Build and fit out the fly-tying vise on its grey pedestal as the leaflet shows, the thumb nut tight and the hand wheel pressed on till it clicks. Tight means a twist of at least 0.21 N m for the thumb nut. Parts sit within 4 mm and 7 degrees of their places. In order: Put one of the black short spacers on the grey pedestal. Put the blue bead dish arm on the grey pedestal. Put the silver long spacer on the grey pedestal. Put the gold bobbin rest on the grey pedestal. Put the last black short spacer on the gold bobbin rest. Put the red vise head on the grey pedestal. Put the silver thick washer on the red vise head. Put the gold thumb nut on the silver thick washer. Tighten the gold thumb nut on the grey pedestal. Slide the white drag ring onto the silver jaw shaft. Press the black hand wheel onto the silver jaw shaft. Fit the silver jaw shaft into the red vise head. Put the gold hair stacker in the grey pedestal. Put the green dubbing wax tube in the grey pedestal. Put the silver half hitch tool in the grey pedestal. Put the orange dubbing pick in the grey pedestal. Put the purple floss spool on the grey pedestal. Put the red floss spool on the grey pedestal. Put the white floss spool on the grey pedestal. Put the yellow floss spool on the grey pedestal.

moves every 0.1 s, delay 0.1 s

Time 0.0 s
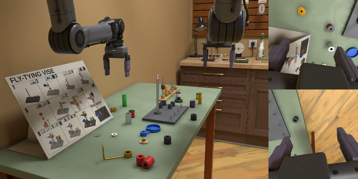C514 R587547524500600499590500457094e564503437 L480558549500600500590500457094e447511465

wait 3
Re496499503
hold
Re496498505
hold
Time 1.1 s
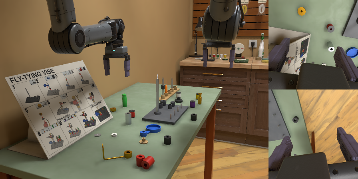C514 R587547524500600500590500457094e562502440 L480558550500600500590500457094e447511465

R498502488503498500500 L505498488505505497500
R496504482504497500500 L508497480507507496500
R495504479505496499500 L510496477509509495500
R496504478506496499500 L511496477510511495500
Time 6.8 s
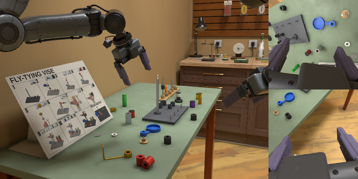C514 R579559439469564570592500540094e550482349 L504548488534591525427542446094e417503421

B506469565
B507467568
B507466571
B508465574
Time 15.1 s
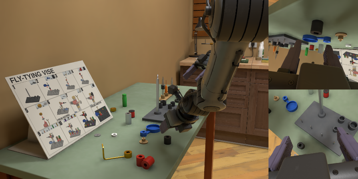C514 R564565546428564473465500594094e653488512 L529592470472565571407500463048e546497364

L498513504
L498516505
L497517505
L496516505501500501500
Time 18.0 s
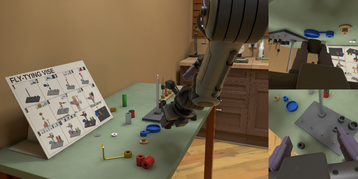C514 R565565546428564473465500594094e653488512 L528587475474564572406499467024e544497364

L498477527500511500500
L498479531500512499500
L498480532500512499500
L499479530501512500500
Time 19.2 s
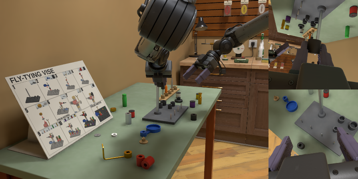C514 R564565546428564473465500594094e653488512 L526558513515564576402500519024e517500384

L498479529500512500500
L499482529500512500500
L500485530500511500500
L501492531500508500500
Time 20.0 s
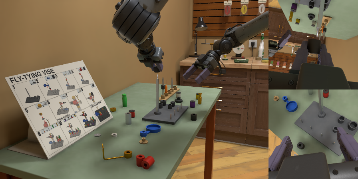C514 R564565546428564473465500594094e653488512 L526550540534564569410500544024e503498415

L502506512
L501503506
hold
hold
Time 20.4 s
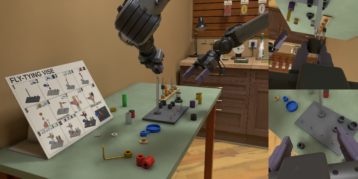C514 R564565546428565473465500594094e653488512 L527552544534564569410500544024e504499421

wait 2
L499502501
L499504502501500500500
L500505502
L501507501
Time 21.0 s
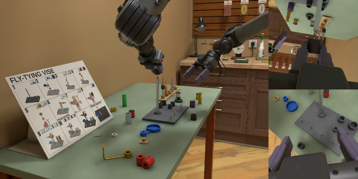C514 R564565546428564473465500594094e653488512 L526553544533564569410499544024e504499422

L500508500
L500508500
L500507500
L500506500
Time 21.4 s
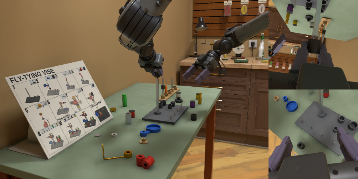C514 R564565546428564473465500594094e653488512 L527556545534563570410499544024e505500422

L500504500
hold
hold
hold
hold
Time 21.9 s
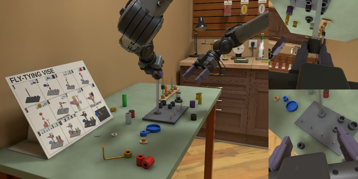C514 R564565546428564473465500594094e653488512 L527558545534563570410499544024e505500422

L501499500500500499500
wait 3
L500501500
L500502500
L501502500
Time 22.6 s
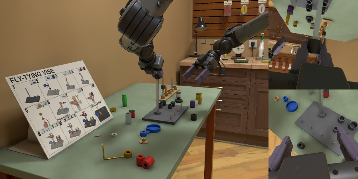C514 R564565546428564473465500594094e653488512 L527558545534563570410500544024e505500422

L501503500
L500504500
L500505500
L500504501
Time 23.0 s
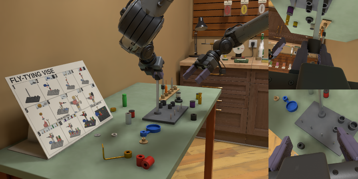C514 R564565546428564473465500594094e653488512 L527559544534563570410500544024e506501422

L500503500
R500500500
hold
hold
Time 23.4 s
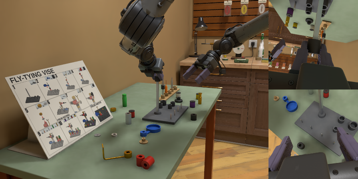C514 R564565546428564473465500594094e653488512 L527561544534563570410500544024e506501423

L500501500
L501503500
L501505500
L501506500
L501506499
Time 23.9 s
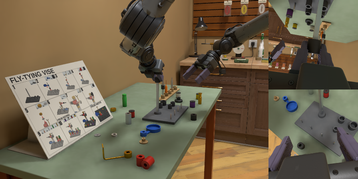C514 R564565546428564473465500594094e653488512 L527562544534563570410500544024e506501423

L500506499
L500506499
L500505500
L500506500
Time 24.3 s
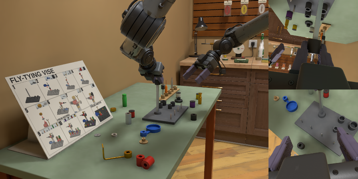C514 R564565546428564473465500594094e653488512 L527565544534563570410500544024e507502423

L500506500e504503501
L500505500
L500505500
L500506500
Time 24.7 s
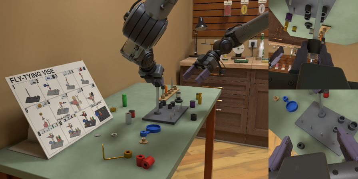C514 R564565546428564473465500594094e653488512 L527567544534563570410500544024e508502424

L500506500
L500505500
L500505500
L500506500
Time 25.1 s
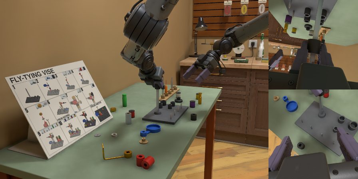C514 R564565546428564473465500594094e653488512 L527570544534563570410500544024e509503424

L500506500
L500505500
L500505500
L500506500
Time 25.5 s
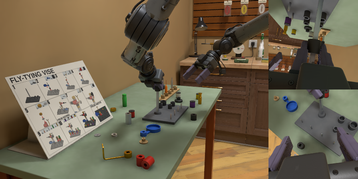C514 R564565546428564473465500594094e653488512 L527572544534563570410500544024e509503425

L500506500
L500506500
L500506500
L500505500
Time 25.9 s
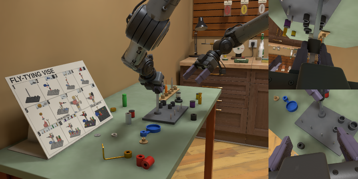C514 R564565546428564473465500594094e653488512 L527575544534563570410500544024e510503426

L500505500
L500506500
L500506500
L500505500
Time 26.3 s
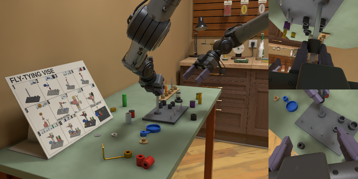C514 R564565546428564473465500594094e653488512 L527578544534563570410500544024e511504427

L500506500
L500506500
L500505500
L500505500
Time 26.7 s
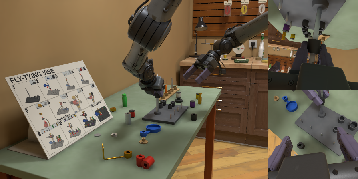C514 R564565546428564473465500594094e653488512 L527580544534563570410500544024e511504428

L500505500e497498503
L501505500
L500505499
L500506500
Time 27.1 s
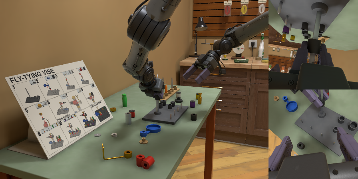C514 R564565546428564473465500594094e653488512 L527583544534563570410500544024e511504429

L501506500e498498504
L501505500
L500505500
L501505500
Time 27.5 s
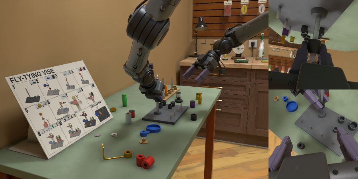C514 R564565546428564473465500594094e653488512 L527585544534563570410500544024e511503431

L501506500
L500506500e498498504
L500505500
L500505500
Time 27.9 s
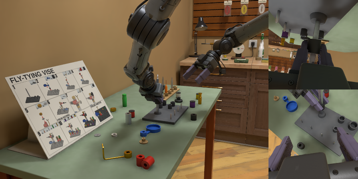C514 R564565546428564473465500594094e653488512 L527587544534563570410500544024e511503432

L500506500
L500506499
L500506499e499498504
L500505500
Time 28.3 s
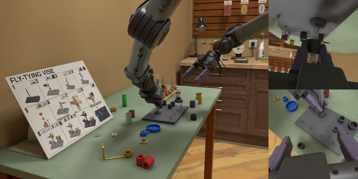C514 R564565546428564473465500594094e653488512 L527590544534563570410500544024e511503434

L500505500
L500505500
L500505500
L500505500e498498505
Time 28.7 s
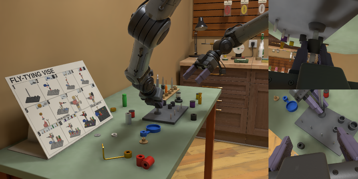C514 R564565546428564473465500594094e653488512 L527592544534563570410500544024e512503435

L500505500
L499505500
L500506500
L500506501
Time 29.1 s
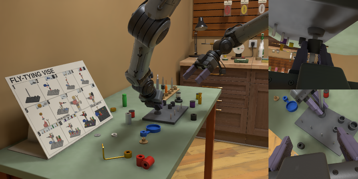C514 R564565546428564473465500594094e653488512 L527595544534563570410500544024e512502437

L499505500e499498506
L500504500
L500503500
L500503500
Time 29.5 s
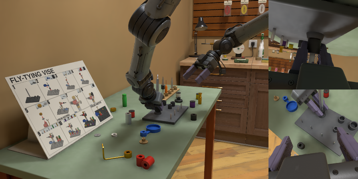C514 R564565546428564473465500594094e653488512 L527597545534563570410500544024e512502440

L501502500
L501502500
hold
hold
L500500500
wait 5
L500500500500500500524
hold
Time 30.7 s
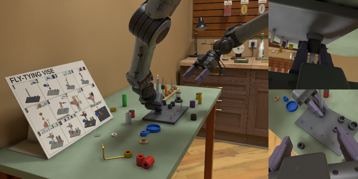C514 R564565546428564473465500594094e653488512 L527597545534563570410500544024e512502440

hold
hold
hold
hold
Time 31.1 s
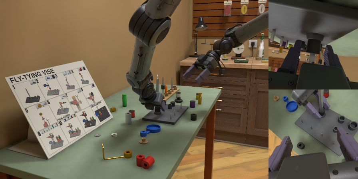C514 R564565546428564473465500594094e653488512 L527597545534563570410500544048e512502440

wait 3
Le493494504
Le488489507
Le488489508
Le490490508
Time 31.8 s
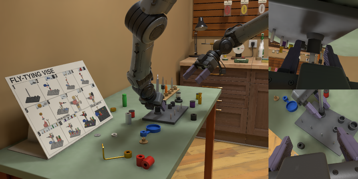C514 R564565546428564473465500594094e653488512 L527597545534563570410500544048e510500441

Le492490509
Le493490510
Le494490511
L500499498e493491508
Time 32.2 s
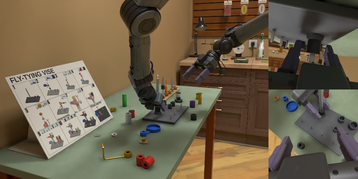C514 R564565546428564473465500594094e653488512 L527597545534563570410500544048e506495445

L497493493
L493487485500499500500e482494479
L488481478499497500500
L487478475499494500500e477489462
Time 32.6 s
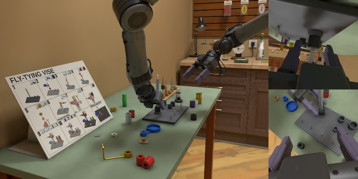C514 R564565546428564473465500594094e653488512 L525593540533563570410500543048e500491443

L489483480499489500500
L494491485499485500500
L497494488498484500500
L496494488498484499500
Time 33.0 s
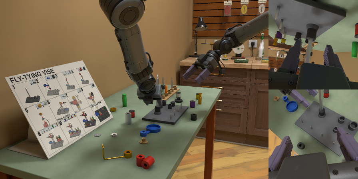C514 R564565546428564473465500594094e653488512 L521587531520565573403501525048e494489428

L495495488498484499500
L496496488498484500500
L496495489498484500500
L496496488498484500500
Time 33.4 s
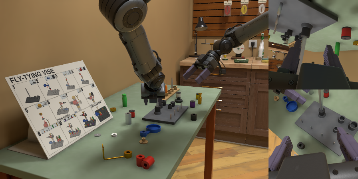C514 R564565546428564473465500594094e653488512 L519584526502567574400502501048e495491419

L497496487498484500500
L498496487498484500500
L496496487498484500500
L495496488499484500500
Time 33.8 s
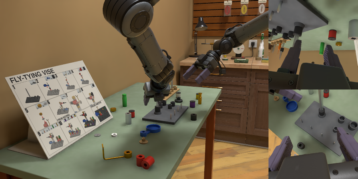C514 R564565546428564473465500594094e653488512 L518582520484570570403502476048e498494412

L495496488499484500500
L496497488498484500500
L496498488498484501500
L496498488499484501500
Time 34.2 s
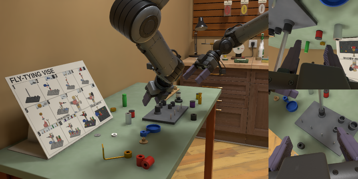C514 R564565546428564473465500594094e653488512 L515581514468572562412501453048e502497409

L496499489499484500500
L495500489499484500500
L495500490499484501500e508507511
L496501490499483501500
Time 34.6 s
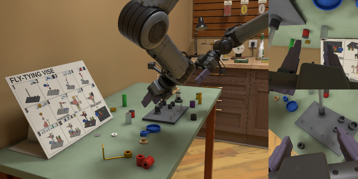C514 R564565546428564473465500594094e653488512 L514580509454572551426500433048e507501409

L496502492499483500500
L496503492500484500500
L496504491500484501500
L497505492500484501500
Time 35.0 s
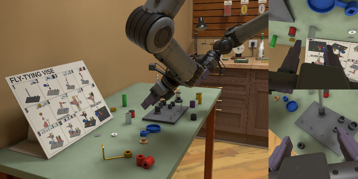C514 R564565546428564473465500594094e653488512 L512581505443573538445500417048e511504415

L497505493500484501500
L497505492500483501500
L497505492500483501500e508503524
L497506492500484501500
